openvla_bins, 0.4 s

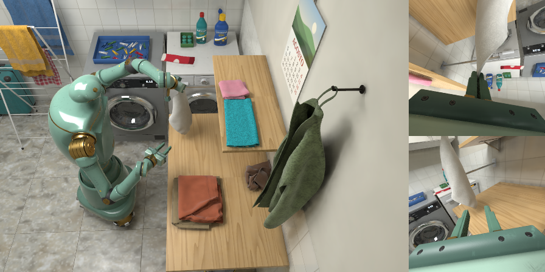R -211 59 1701, 51 -53 68, 85 44 -29, 34. L -121 -270 1698, 36 1 93, -82 -47 32, 3. Base. Camera 2450, 3 -60 -80

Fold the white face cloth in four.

129 128 128 123 130 125 80 129 127 129 128 131 132 1 128 128 128
